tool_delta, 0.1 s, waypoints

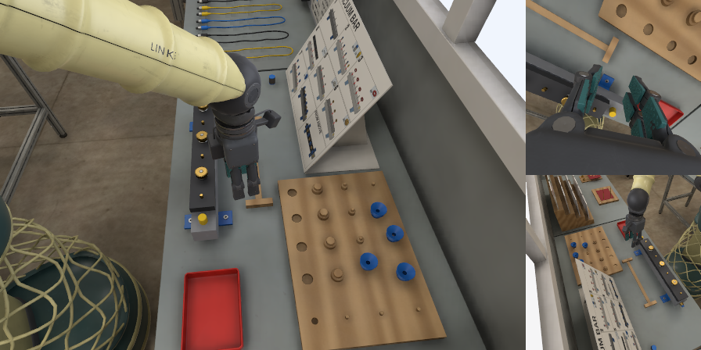R -56 539 400, -1 100 1, 29 1 -96, 46. Camera 668, -2 80 60, 100 3 0

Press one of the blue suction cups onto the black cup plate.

R521522505499500488500
